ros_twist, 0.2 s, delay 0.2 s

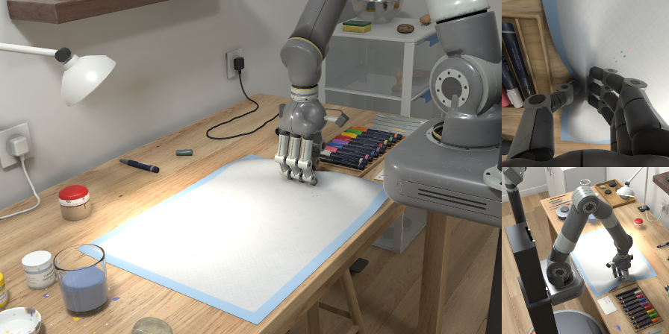R 417 -11 774, 0 0 -100, 1 100 0, 14, tips 0 -22 176, 30 16 178, 0 16 178, -30 16 178. Camera -237 1092 1344, 54 -74 -40, -82 -58 -4

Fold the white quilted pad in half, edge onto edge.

twist: {linear: {x: 0.000, y: 0.000, z: 0.000}, angular: {x: 0.00, y: 0.00, z: 0.00}}
gripper: {position: 0.005}
thumb: {thumb_x: 0.000, thumb_y: 0.015, thumb_z: -0.001}
index: {index_x: 0.000, index_y: 0.000, index_z: 0.000}
middle: {middle_x: 0.000, middle_y: 0.000, middle_z: 0.000}
ring: {ring_x: 0.000, ring_y: 0.000, ring_z: 0.000}
